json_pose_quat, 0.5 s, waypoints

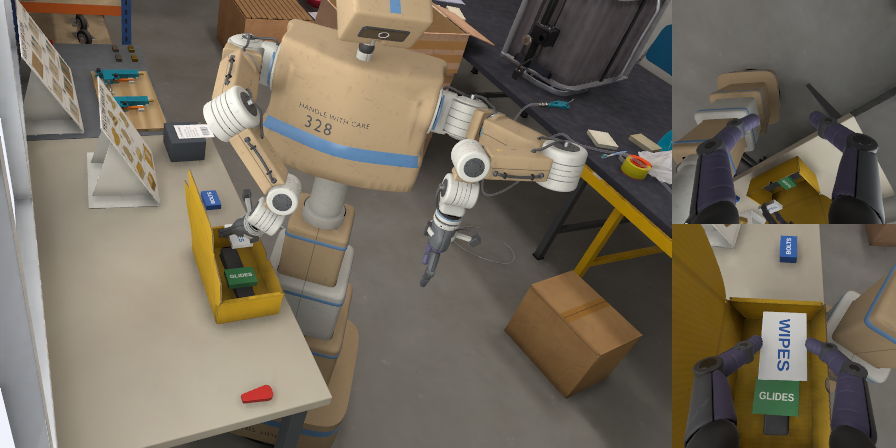R 238 -191 922, -53 -34 -78, -54 84 0, 47, tips 0 -32 145, 0 32 146. L 317 272 1038, 0 0 -100, 100 -2 0, 59, tips 0 38 146, 0 -37 146. Base. Camera 1370 32 1942, -78 1 -62, -16 96 21
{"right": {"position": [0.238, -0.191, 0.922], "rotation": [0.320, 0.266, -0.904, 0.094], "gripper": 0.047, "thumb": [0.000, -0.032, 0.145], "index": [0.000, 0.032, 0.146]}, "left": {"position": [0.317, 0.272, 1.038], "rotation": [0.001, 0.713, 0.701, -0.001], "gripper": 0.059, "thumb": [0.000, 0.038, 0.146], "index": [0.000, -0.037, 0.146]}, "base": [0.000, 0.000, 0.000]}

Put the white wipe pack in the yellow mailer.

{"right": {"position": [0.238, -0.188, 0.911], "rotation": [0.313, 0.261, -0.908, 0.091], "gripper": 0.033, "thumb": [0.000, -0.001, 0.134], "index": [0.000, -0.012, 0.126]}, "left": {"position": [0.316, 0.272, 1.038]}}
